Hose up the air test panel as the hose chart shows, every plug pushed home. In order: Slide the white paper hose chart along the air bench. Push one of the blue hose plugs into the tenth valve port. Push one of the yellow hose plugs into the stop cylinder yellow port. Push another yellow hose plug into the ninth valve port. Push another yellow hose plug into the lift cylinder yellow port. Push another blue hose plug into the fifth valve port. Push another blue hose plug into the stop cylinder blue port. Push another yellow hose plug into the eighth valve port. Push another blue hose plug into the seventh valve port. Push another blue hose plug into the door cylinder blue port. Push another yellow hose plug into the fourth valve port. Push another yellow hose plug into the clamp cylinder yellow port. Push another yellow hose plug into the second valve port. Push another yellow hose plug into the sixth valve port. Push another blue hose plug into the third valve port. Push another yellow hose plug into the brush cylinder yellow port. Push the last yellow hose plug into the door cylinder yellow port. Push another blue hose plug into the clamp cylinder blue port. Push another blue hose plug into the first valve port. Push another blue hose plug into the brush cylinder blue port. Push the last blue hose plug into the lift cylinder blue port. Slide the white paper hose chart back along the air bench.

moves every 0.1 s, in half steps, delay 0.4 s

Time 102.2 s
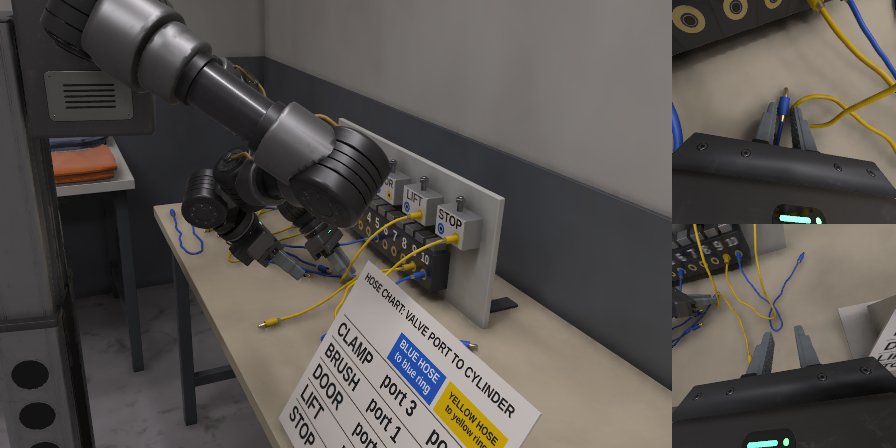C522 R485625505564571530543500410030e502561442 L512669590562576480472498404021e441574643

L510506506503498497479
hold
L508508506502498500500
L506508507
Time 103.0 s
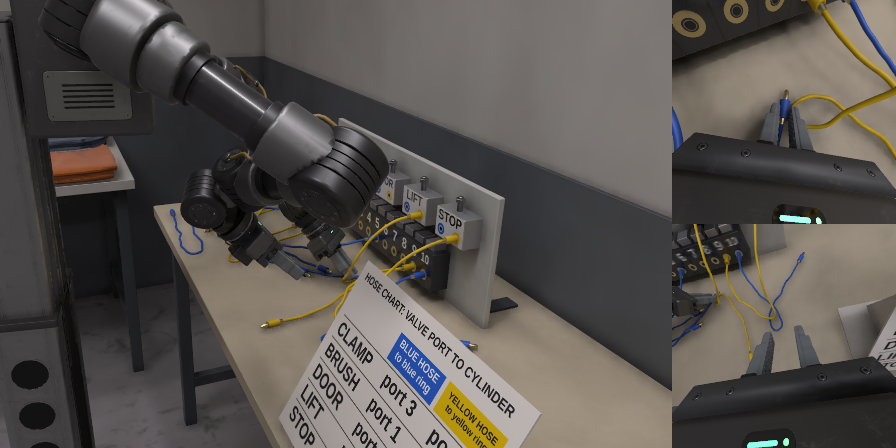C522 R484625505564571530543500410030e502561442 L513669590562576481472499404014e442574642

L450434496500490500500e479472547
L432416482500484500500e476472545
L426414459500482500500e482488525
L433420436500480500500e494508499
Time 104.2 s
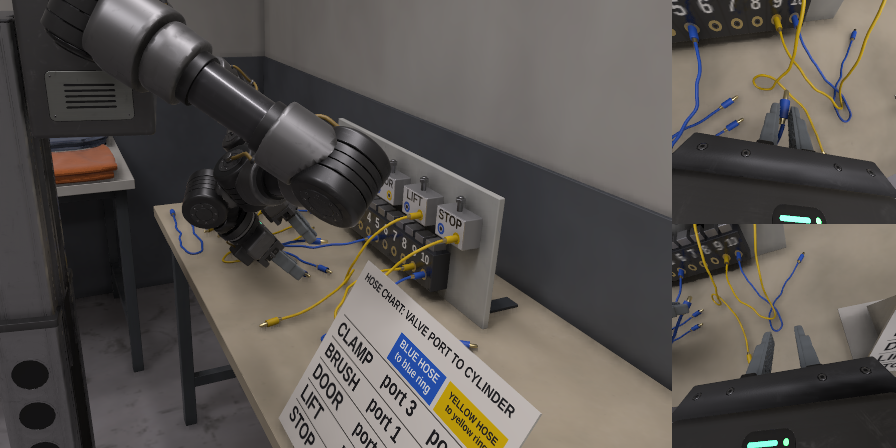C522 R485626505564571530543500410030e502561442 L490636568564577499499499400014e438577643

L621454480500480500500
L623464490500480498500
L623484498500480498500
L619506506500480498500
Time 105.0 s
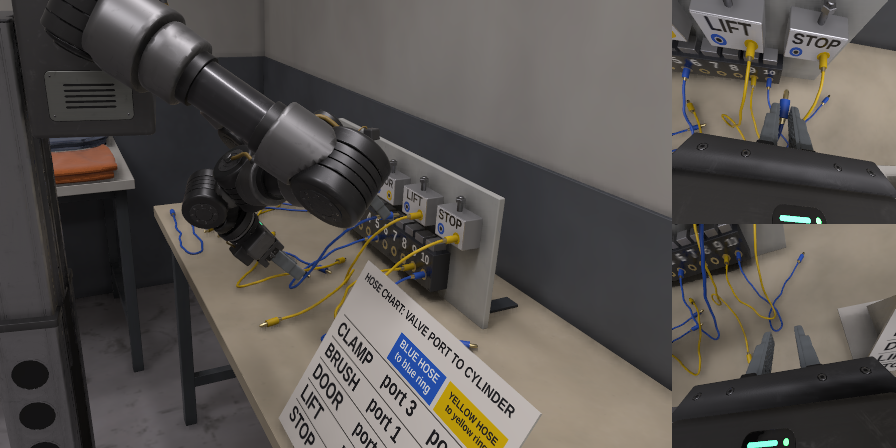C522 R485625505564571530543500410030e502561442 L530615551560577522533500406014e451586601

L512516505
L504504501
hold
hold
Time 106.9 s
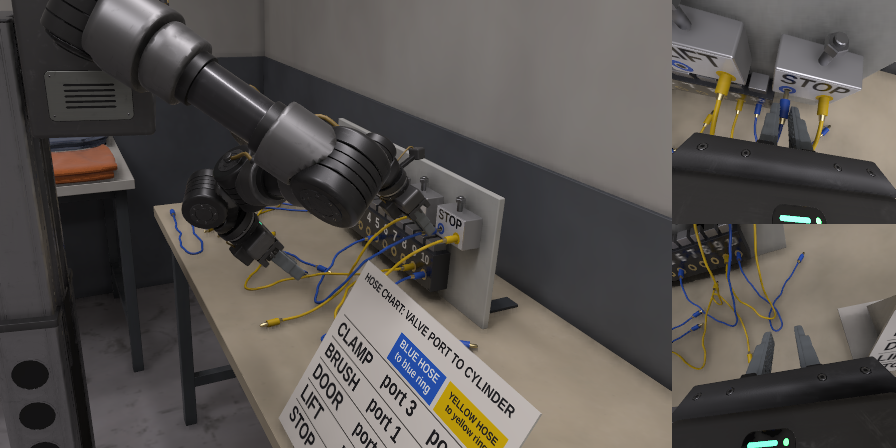C522 R485625505564571530543500410030e502561442 L550624556558577527542500409014e458580591

L514500507
L517500510
L521500511
L524502513
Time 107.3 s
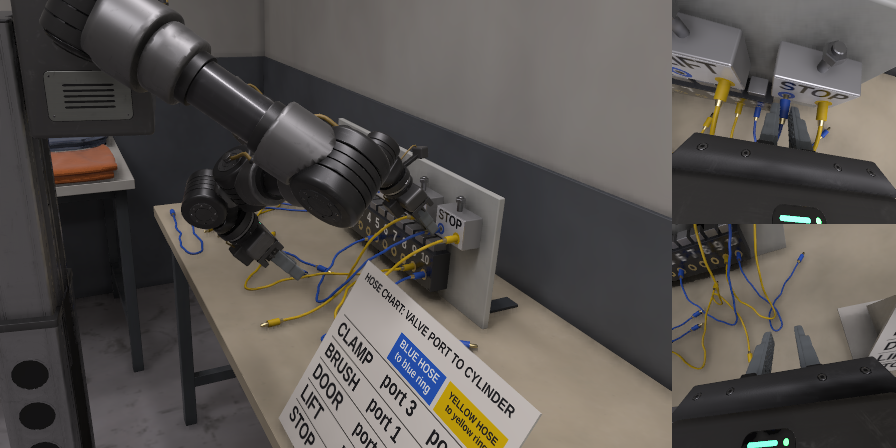C522 R485625505564571530543500410030e502561442 L552624557558577527542500409014e459579590

hold
L517502510
hold
hold
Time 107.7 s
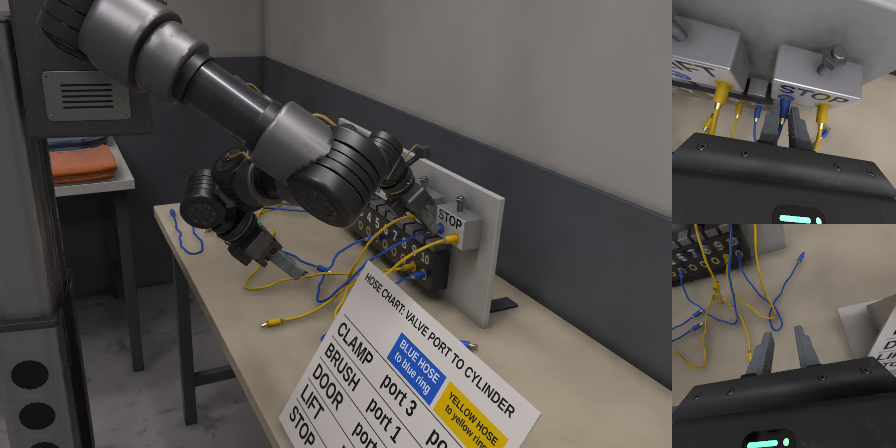C522 R484625505564571530543500410030e502561442 L553624557557577527542500409014e460578589

L508502506
L499502502
L498504500
hold
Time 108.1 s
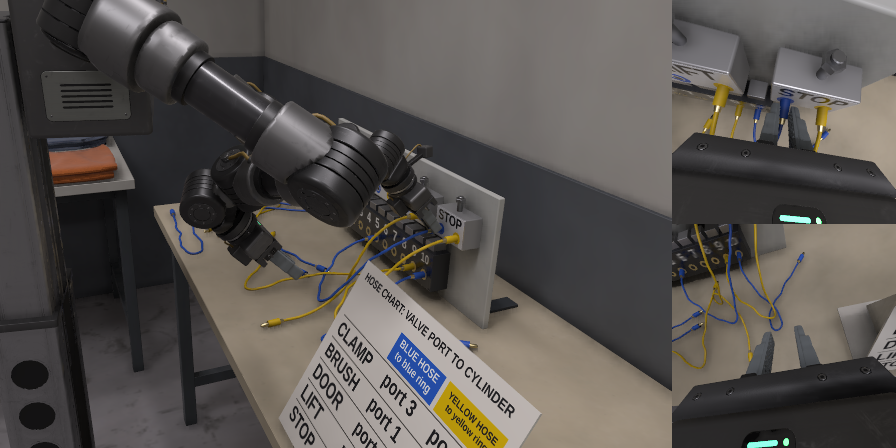C522 R484625505564571530543500410030e502561442 L553624557557578527542500409014e460578589

hold
L498502500
hold
L498502500500500502516
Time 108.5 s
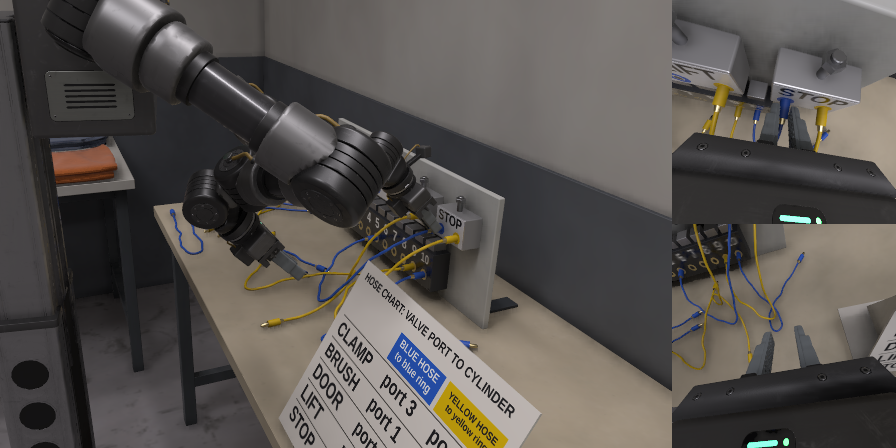C522 R485626505564571530543500410030e502561442 L553624557558576527542500409014e459579590

hold
hold
hold
L496498499
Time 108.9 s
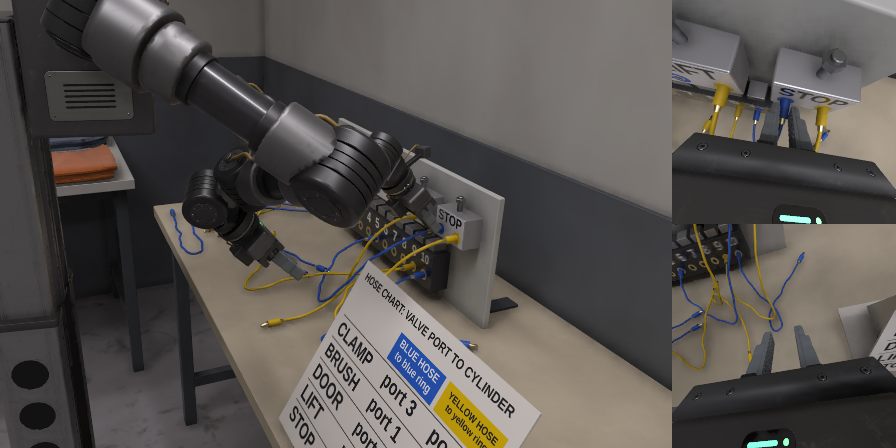C522 R485626505564571530543500410030e502561442 L553624557559576527542500409014e459579590

L479484491
L455470484
L422472486498506500500
L396488497498510500500
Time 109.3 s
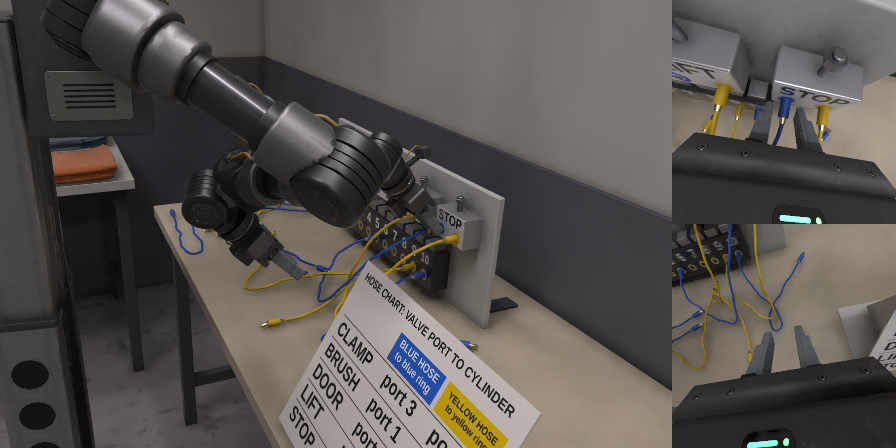C522 R485625505564571530543500410030e502561442 L553624557558577527542500409030e459579590

L394512530500514502500
L410528568500516502500
L428532594499516502500
L446530606499516502500
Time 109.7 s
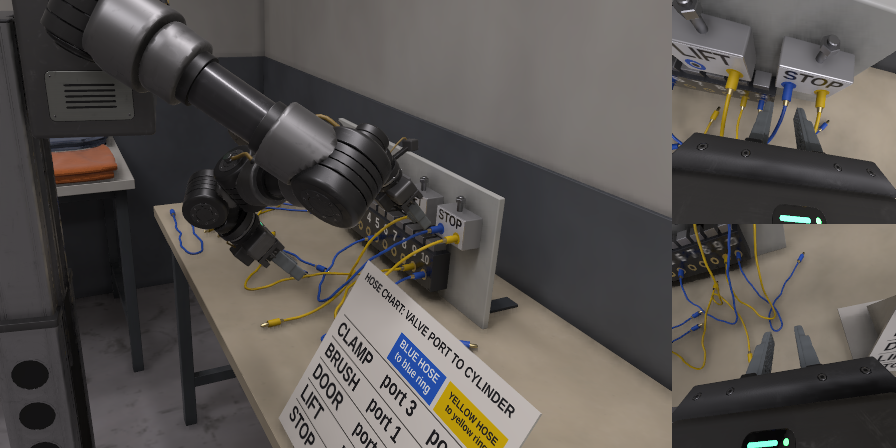C522 R485626505564571530543500410030e502561442 L543620555559577525540500408030e456582595

L461534609500516502500
L468544605500514502500
L473572583500512502500e417520533
L477598555500510500500e448502540
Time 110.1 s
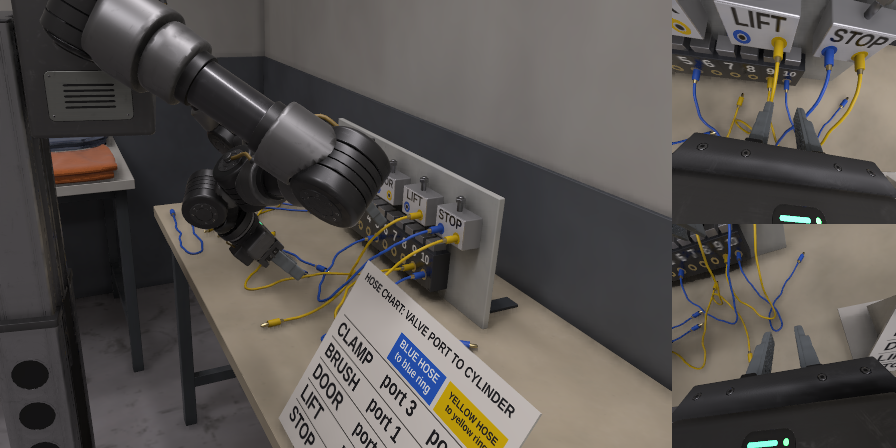C522 R485625505564571530543500410030e502561442 L523624567560578518529499404030e439592615

L485598531500508500500
L491586513
L496562501500502500500
L500542498
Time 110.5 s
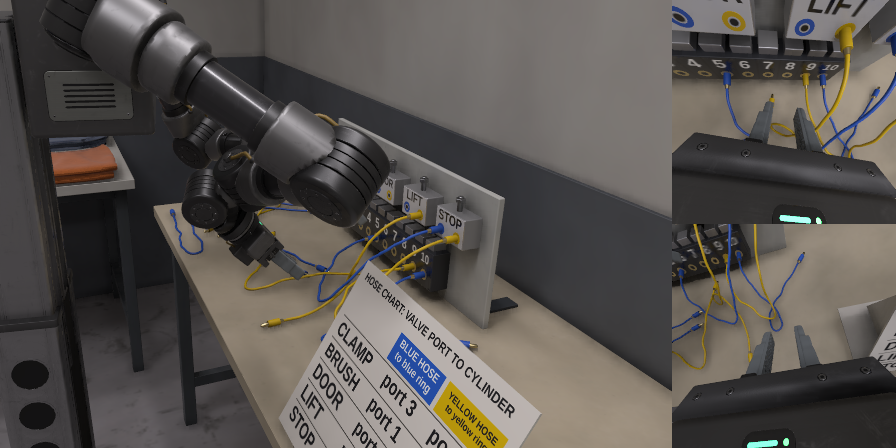C522 R485625505564571530543500410030e502561442 L516635588561579511519500402030e417599624

L500520498
hold
hold
hold
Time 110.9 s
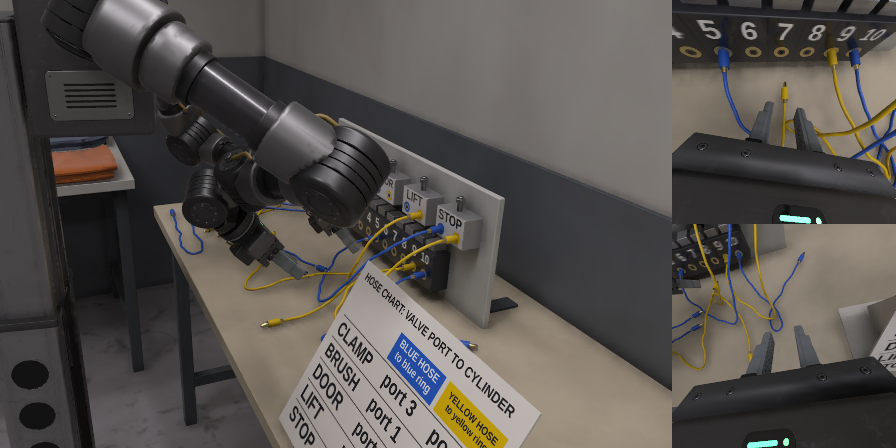C522 R485625505564571530543500410030e502561442 L514653592561579509515500401030e414599627

L536526503500486500497
L568550508500472500500
L559546506500478500507
L532534504
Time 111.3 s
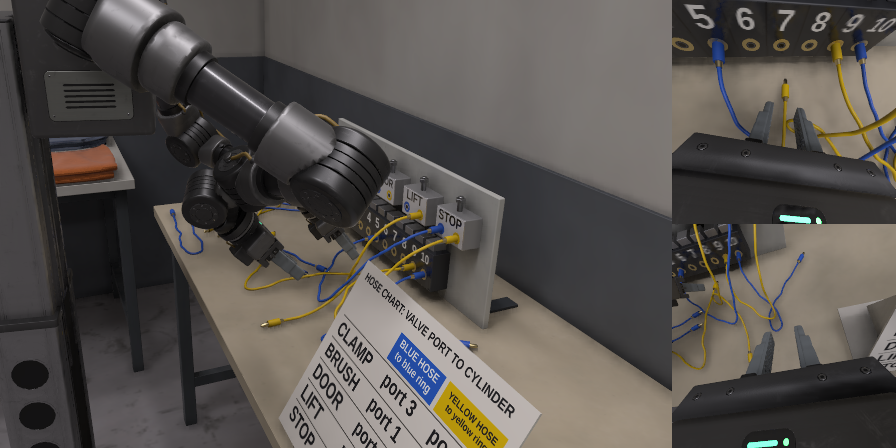C522 R485625505564571530543500410030e502561442 L514656592561579509515500401030e414599626

L511530503
L500526502
L498520500
L502514500
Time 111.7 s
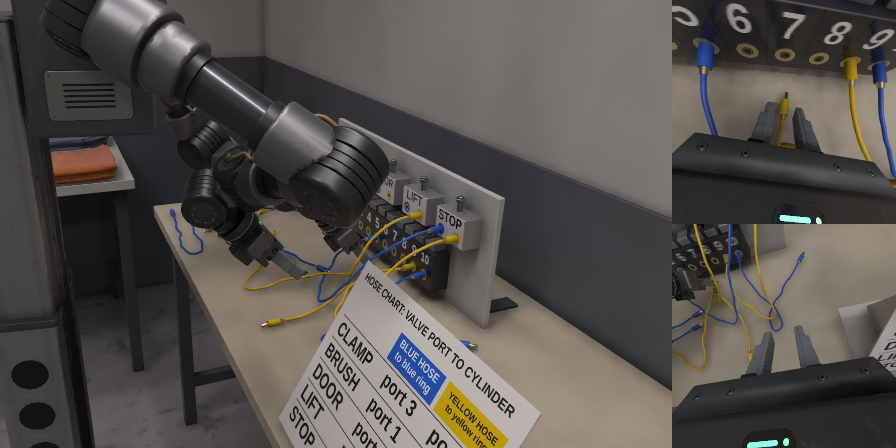C522 R485626505564571530543500410030e502561442 L524664593559579517528500404027e425599616

hold
L500502498500500500473
L500500498
L500500498
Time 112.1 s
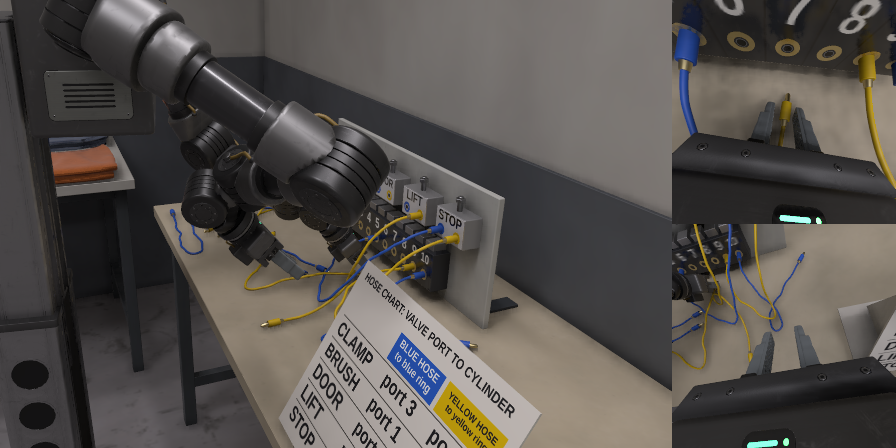C522 R484625505564571530543500410030e502561442 L525669594559579517528499404027e426599614

L500498498
hold
hold
hold
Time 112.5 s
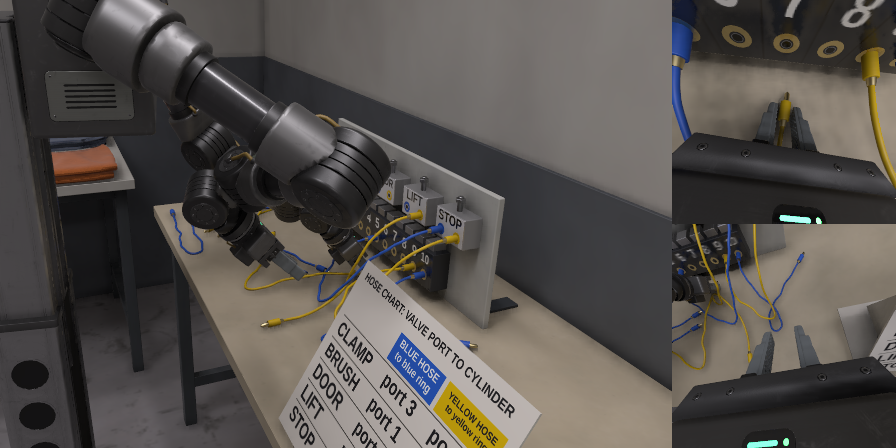C522 R485626505564571530543500410030e502561442 L525670593559579517528499404014e426599613

hold
hold
L507454478502490500500e512496499
L516416457502480500500e528490489
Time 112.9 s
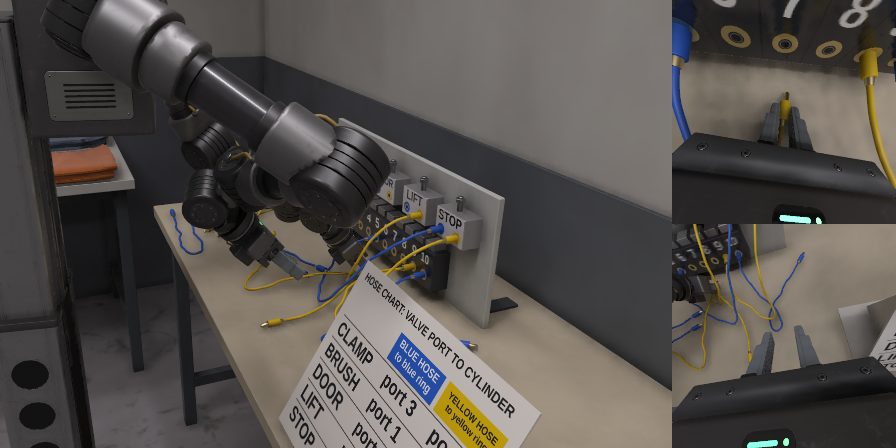C522 R485626505564571530543500410030e502561442 L525670593559579517528499404014e426599613

L532428463500478502500
L543464481500484502500
L533484492500490500500
hold
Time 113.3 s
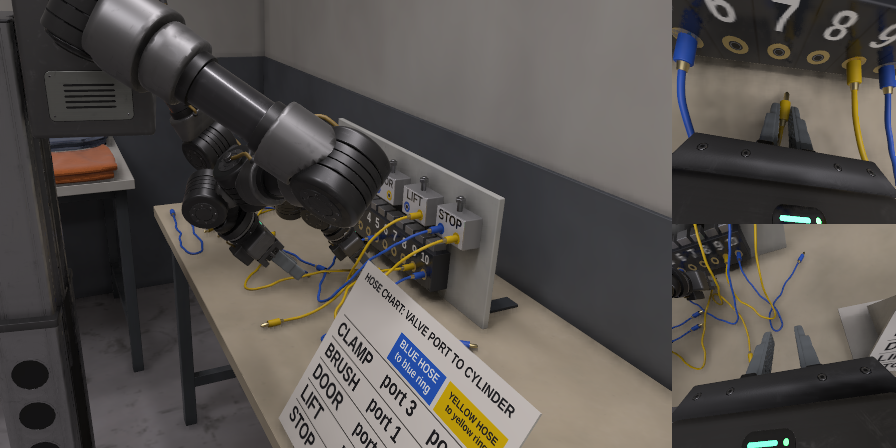C522 R485625505564571530543500410030e502561442 L526664590559578520533500405014e427599613

hold
hold
hold
hold
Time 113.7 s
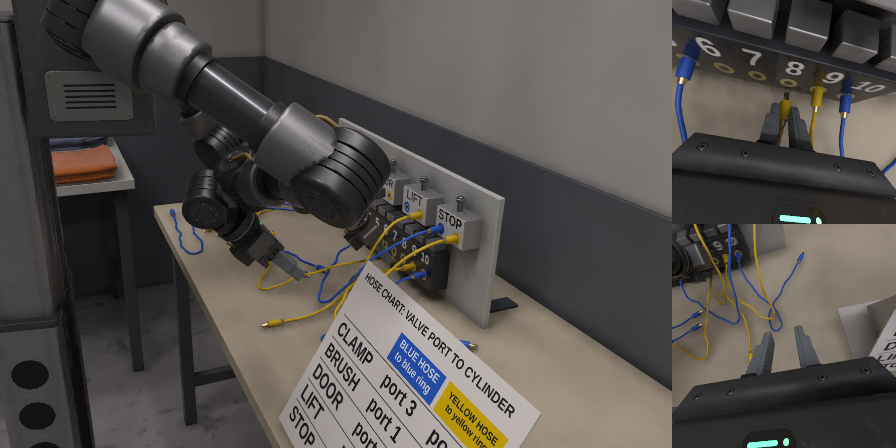C522 R485626505564571530543500410030e502561442 L533656586555579526542500409014e435596607

L502500500
L502502501503500495500
L502504501507500486500
L504506501508500482500
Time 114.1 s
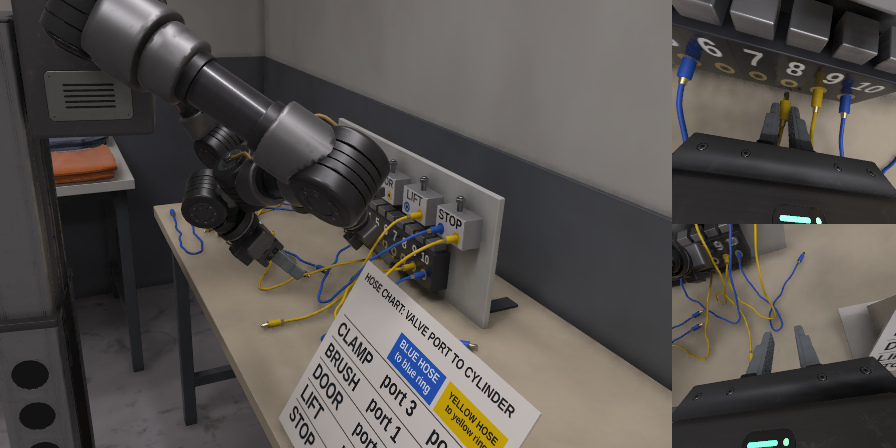C522 R485625505564571530543500410030e502561442 L533656586556579526542500409014e435596607

L506506501509500479500
L507504502508500482500
L509502504
L509500504
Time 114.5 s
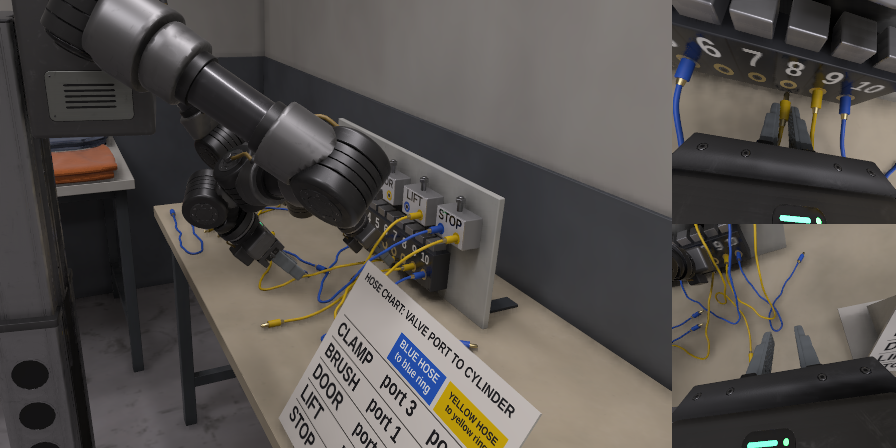C522 R485625505564571530543500410030e502561442 L533657587561574528542500409014e435596607

L509498504
L509500504
L510500506
L510500506
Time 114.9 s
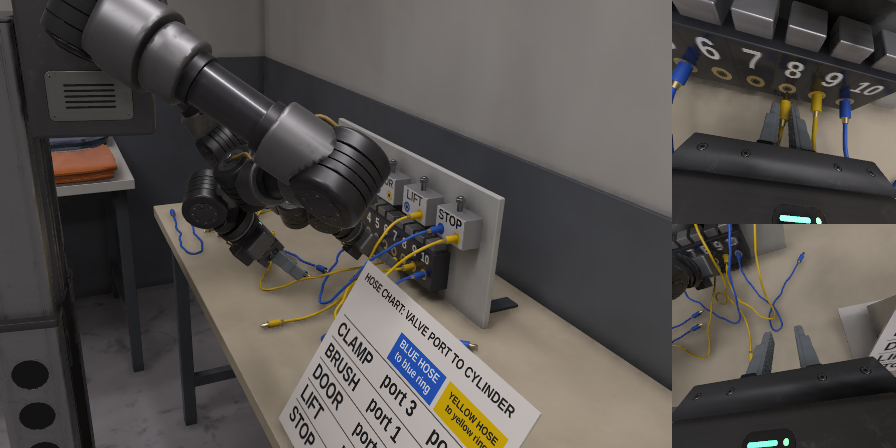C522 R485625505564571530543500410030e502561442 L535658587568567531542500409014e436596607

L512500505
L514500505
L516500504
L514502505
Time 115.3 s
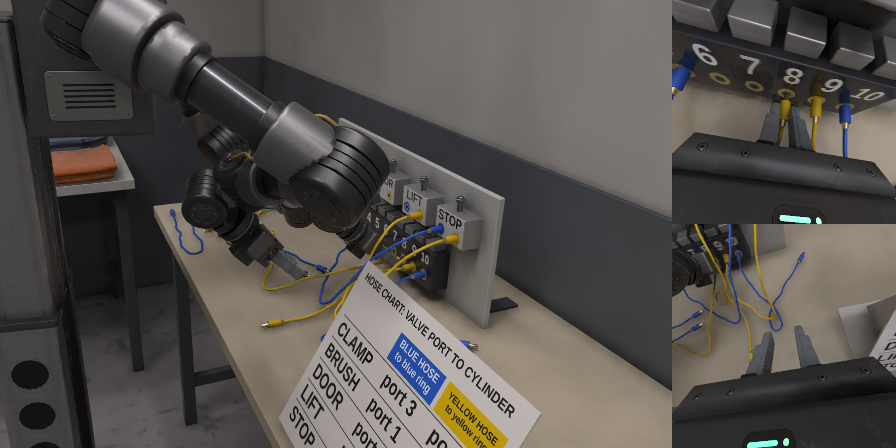C522 R485625505564571530543500410030e502561442 L537658588568567531542500409014e437595606

L517502504
L520502505
L522502507
hold
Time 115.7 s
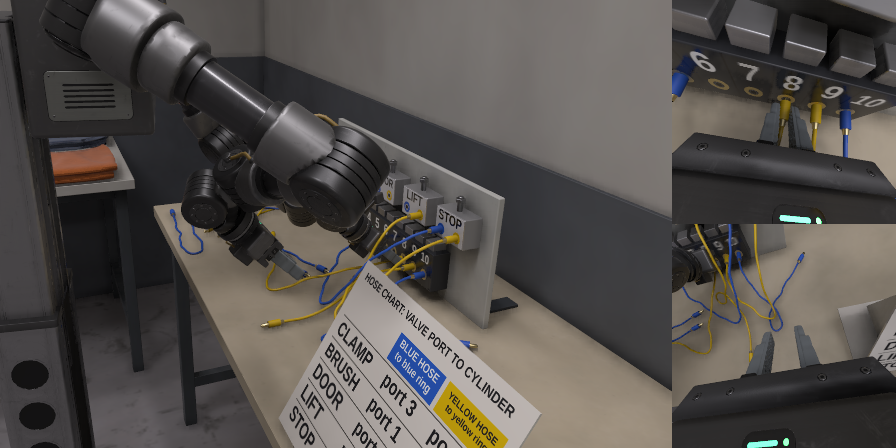C522 R484625505564571530543500410030e502561442 L539658589567567532542500409014e438595605

hold
L508502500
L501500498
L499500496
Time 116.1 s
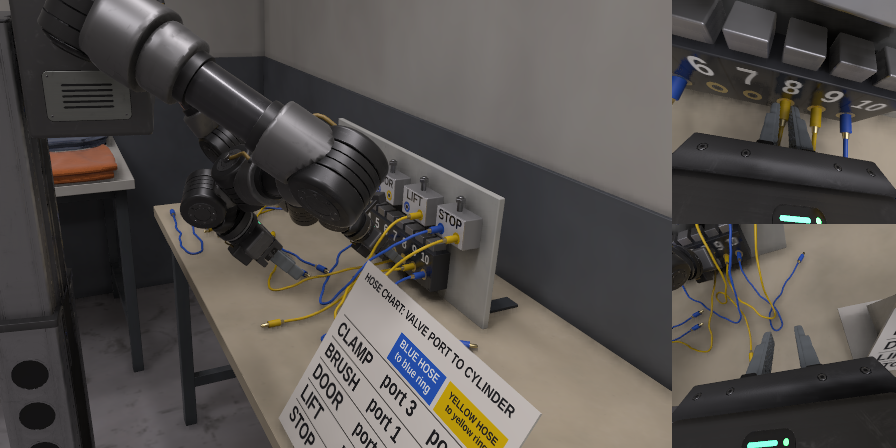C522 R484625505564571530543500410030e502561442 L540658590567567532543500410014e439594605

hold
hold
hold
L500500500500500500500
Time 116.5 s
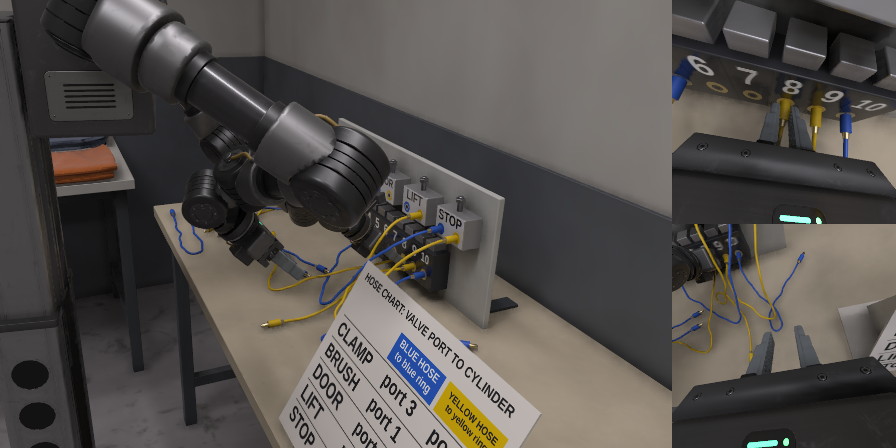C522 R485626505564571530543500410030e502561442 L540658590567567532543500410014e439594605

hold
hold
hold
L500500500500500500516
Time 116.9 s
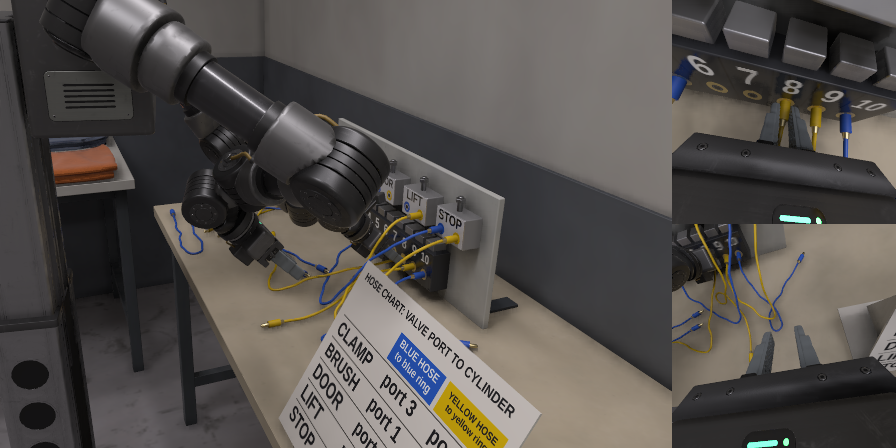C522 R485625505564571530543500410030e502561442 L540658590568567532542500409014e439594605

hold
hold
hold
L500498498
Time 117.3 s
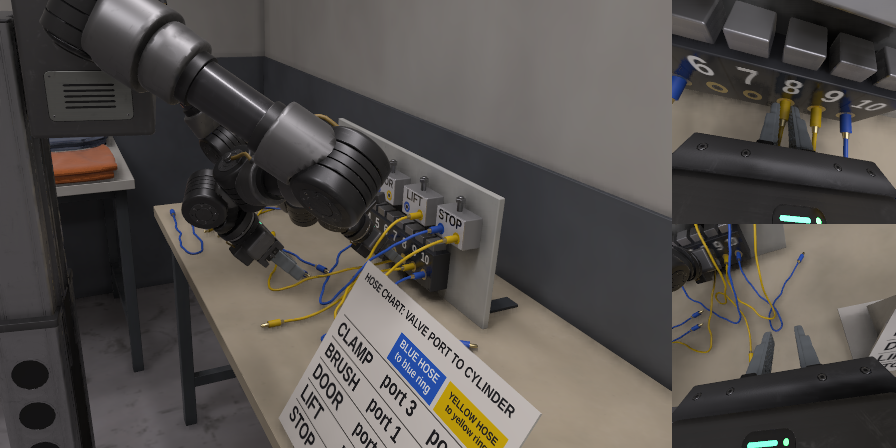C522 R485625505564571530543500410030e502561442 L540658590568566531542500409014e439594605

L490486494
L478468487500502500500
L465448482500506500500
L452430481500510500500
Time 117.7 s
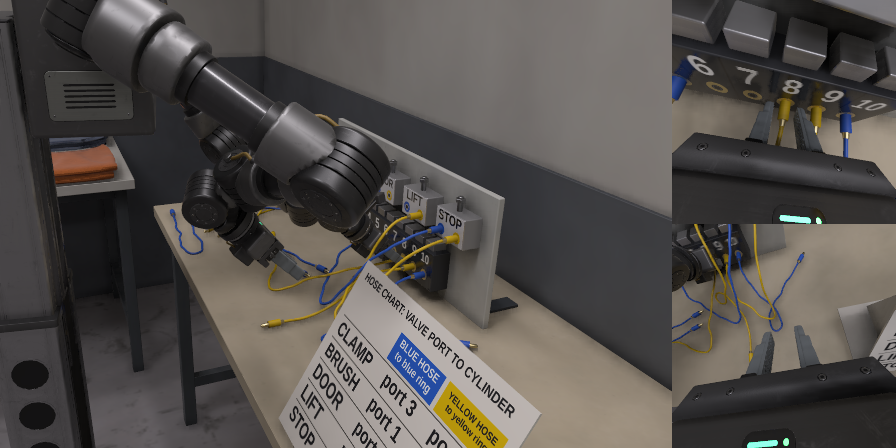C522 R485625505564571530543500410030e502561442 L540658590568567531542500409030e439595605

L444420481500516502500
L442416481500522502500e477484576
L443424487499528502500e465486575
L446438497499532502500e442500564
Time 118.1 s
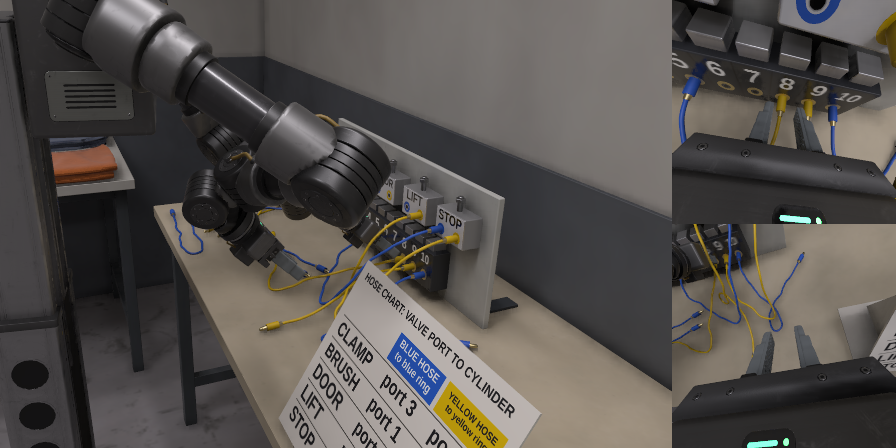C522 R485626505564571530543500410030e502561442 L534649586569567529539500408030e436595610

L456458505500532502500
L469472508500528502500
L477484508500524502500
L482490509500522500500
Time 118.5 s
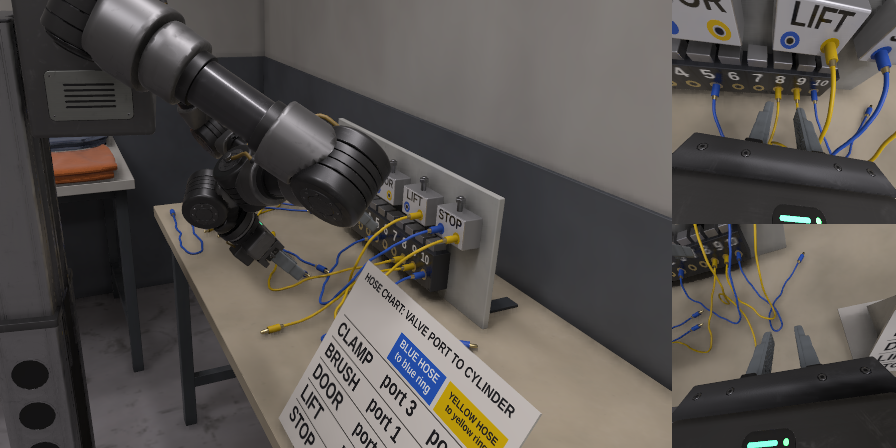C522 R485625505564571530543500410030e502561442 L521632583572568516522499402030e429593626

L483494513500520500500
L481498515500520502500
L480498517499524502500
L476500520499528502500
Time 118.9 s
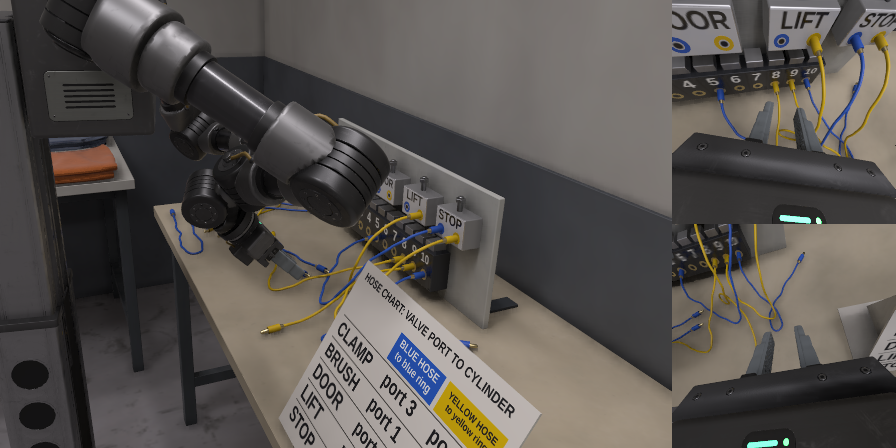C522 R485625505564571530543500410030e502561442 L514626584573569501502500400030e415596632

L466504529501536504500
L458506539501544504500
L453520545501552504500
L451538543501554506500
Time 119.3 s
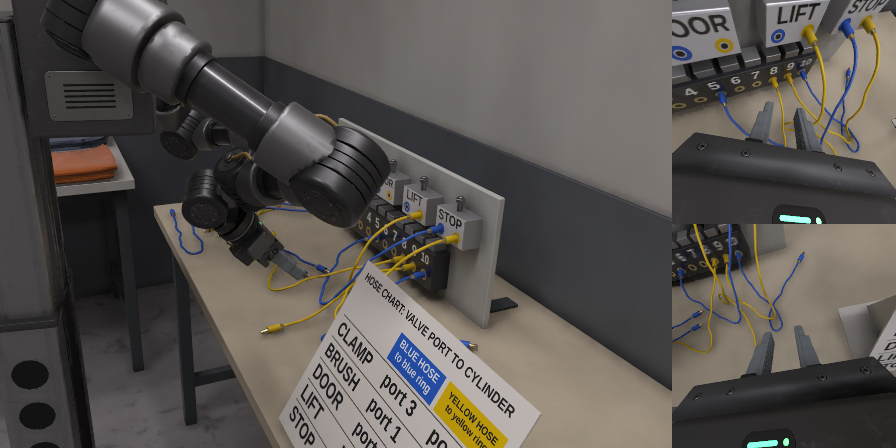C522 R485625505564571530543500410030e502561442 L510625588571569489485500401030e408597634

L455568534501550504500
L466596521501544504500
L480600509500532502500
L492584502502518500500
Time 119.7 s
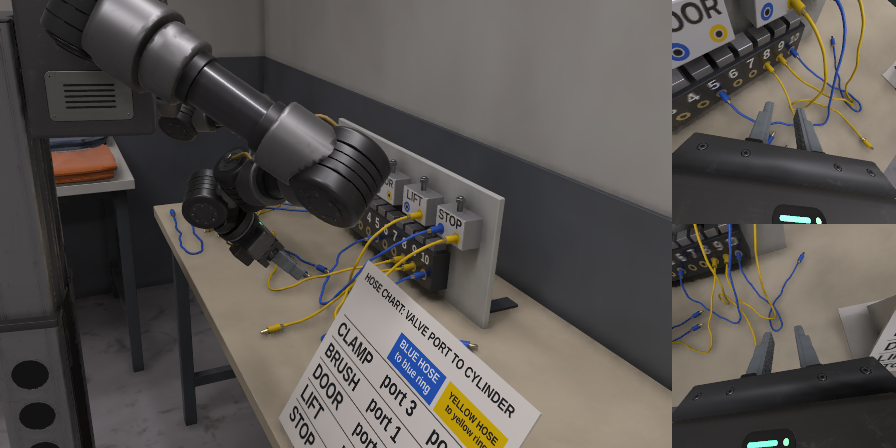C522 R485625505564571530543500410030e502561442 L501629596562571467453500412030e403589648

L495564497502510501500
L498542499500506502500
L498522500
L498508500
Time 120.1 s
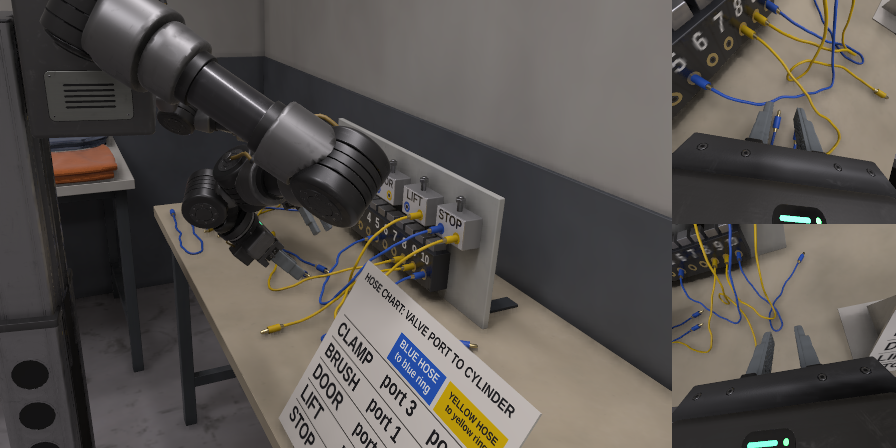C522 R485625505564571530543500410030e502561442 L495648600549573451429500429030e402586652

L498502500502500500500
hold
L500502500
L502522501500498500500
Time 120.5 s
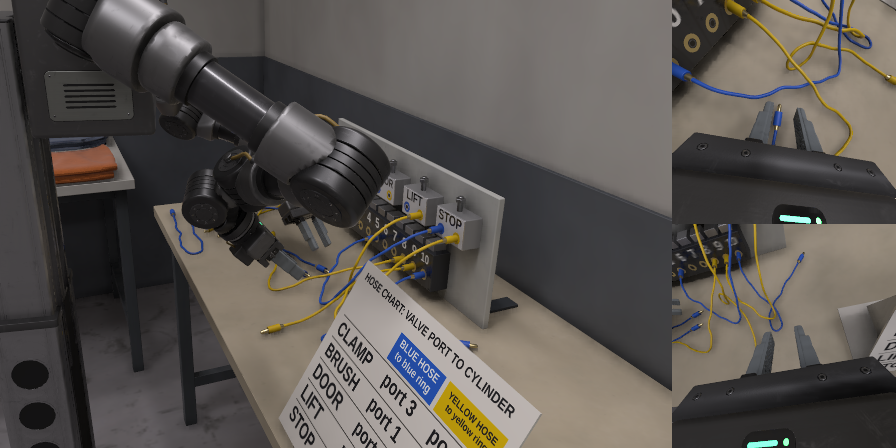C522 R485625505564571530543500410030e502561442 L494656600546573450427499432030e404588649

L504548501500494500500
L502560501
L500556502
L500540502
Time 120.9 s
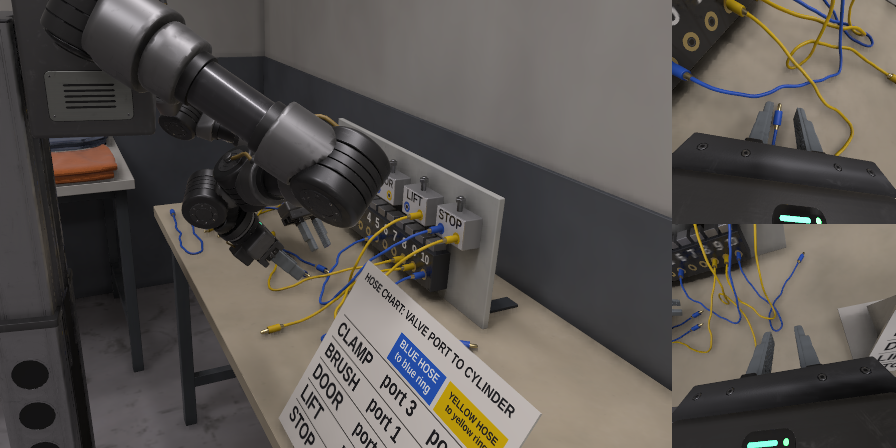C522 R485625505564571530543500410030e502561442 L494657600546573450427500432030e404588648

L498520500
L498508500
hold
L500500500500500500470
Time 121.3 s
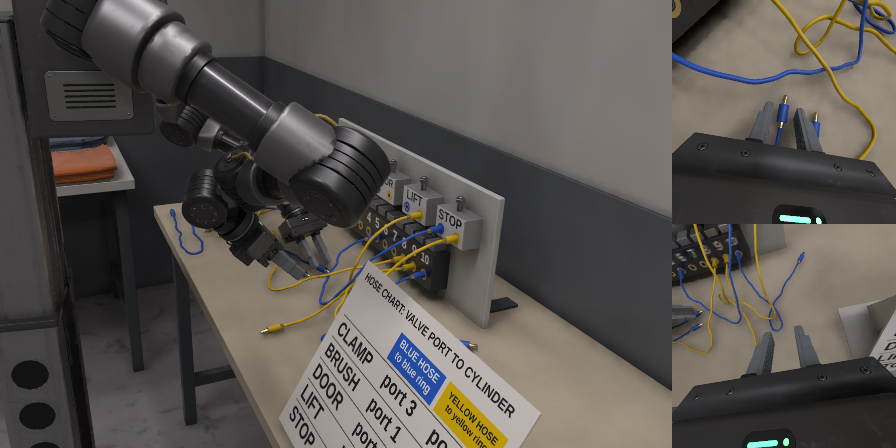C522 R485625505564571530543500410030e502561442 L495669600547573451428500430030e406592643

hold
hold
hold
hold
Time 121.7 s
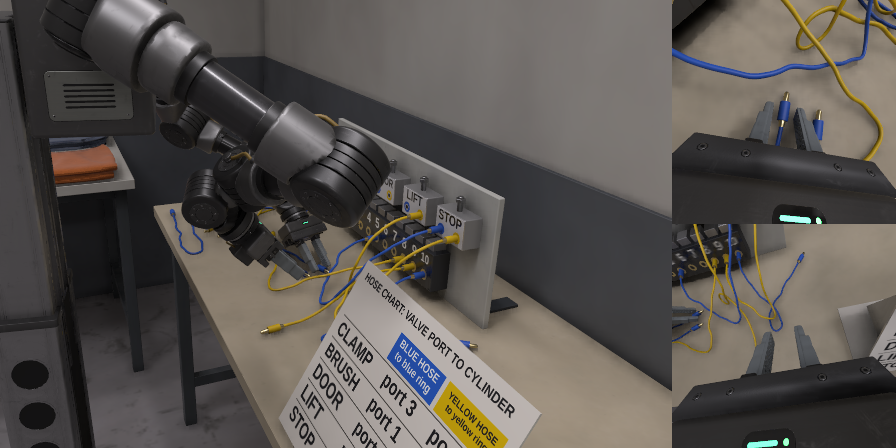C522 R485625505564571530543500410030e502561442 L494670601548573451428500430029e406592642

hold
hold
hold
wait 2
L502472501500498500500
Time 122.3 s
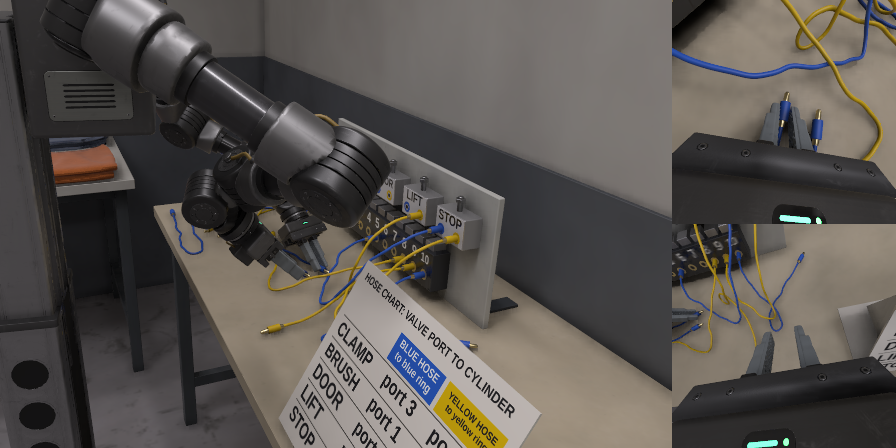C522 R485625505564571530543500410030e502561442 L494670601548573451428500430014e406592642

L502440501
L500410500500496500500
L501388496498492500500
L505380495498488500500
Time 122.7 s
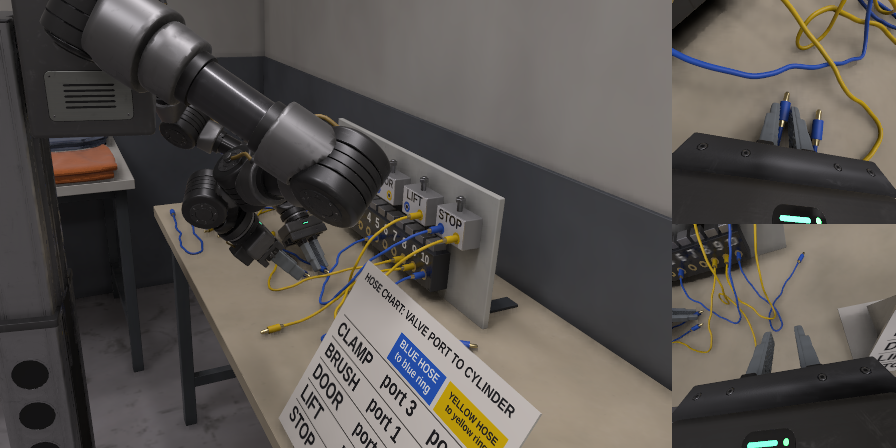C522 R485625505564571530543500410030e502561442 L494670601548573451428500430014e406592642

L511382493500480500500
L518398489500468500500
L524416482500456500500
L527444475500450500500
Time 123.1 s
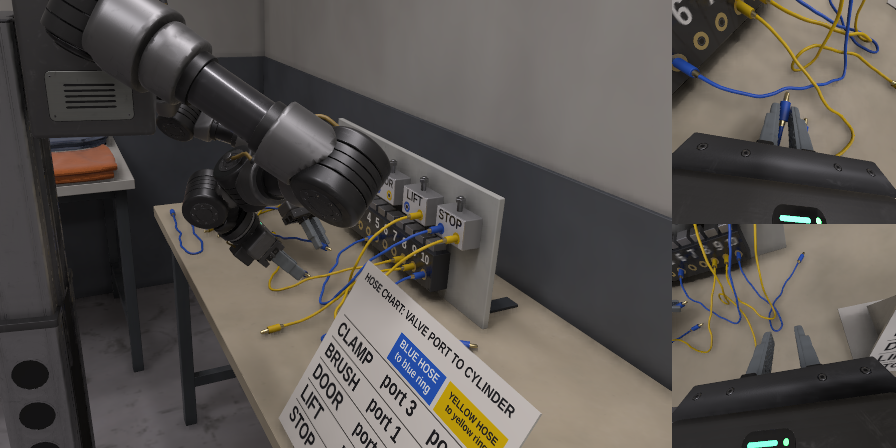C522 R485625505564571530543500410030e502561442 L495652601550573453431500427014e402588649

L528474472500448500500
L528496472500448498500
L525510475500452498500e500546434
L517516484500462500500e500532449
